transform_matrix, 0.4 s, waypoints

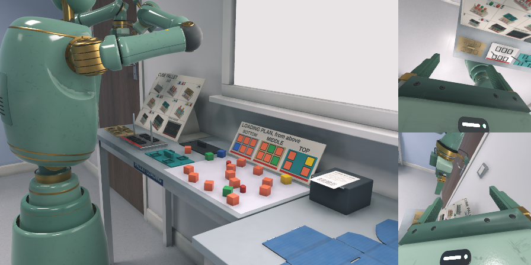R 459 143 478, 34 91 -23, 75 -12 65, 110. L 424 324 358, 0 0 -100, 0 -100 0, 110. Base. Camera -283 -1366 441, 55 80 -25, 83 -56 0
right matrix: -0.566 0.751 0.340 0.459 0.391 -0.118 0.913 0.143 0.726 0.650 -0.226 0.478; gripper: 0.110
left matrix: 1.000 0.001 -0.001 0.424 0.001 -1.000 -0.001 0.324 -0.001 0.001 -1.000 0.358; gripper: 0.110
base: 0.000 0.000 0.000

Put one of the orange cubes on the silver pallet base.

right matrix: -0.120 0.961 0.251 0.409 0.657 -0.113 0.746 0.118 0.745 0.254 -0.617 0.422
left matrix: 1.000 0.001 0.000 0.424 0.001 -1.000 0.000 0.324 0.000 0.000 -1.000 0.358
base: 0.000 0.001 0.000
